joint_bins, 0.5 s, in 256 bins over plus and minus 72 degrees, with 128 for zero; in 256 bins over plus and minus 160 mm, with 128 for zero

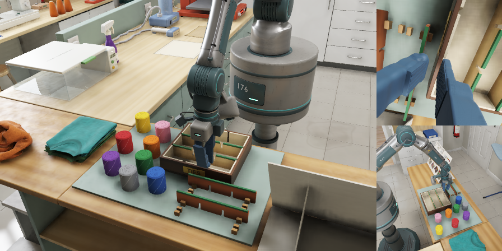R joints -17 50 95 0 36 -93, 592 166 95, -1 -1 -100, -94 -34 1, 16. Torso joints 355. Base. Camera 1172 685 703, -59 -60 -53, -70 72 -4

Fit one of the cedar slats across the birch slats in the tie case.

121 144 91 128 149 135 45 128 128 128 128
